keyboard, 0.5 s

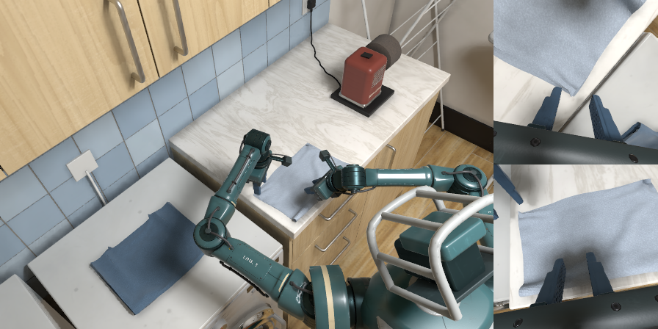R 135 1104 815, -45 77 45, 69 -2 72, 30. L -30 1104 829, -1 100 1, -37 1 -93, 40. Camera 2069, -5 77 64, 100 7 0

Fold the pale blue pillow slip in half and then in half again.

R> a17 f5 s91 k5 q5 l4 L> d2 f3 s2 i1 e16
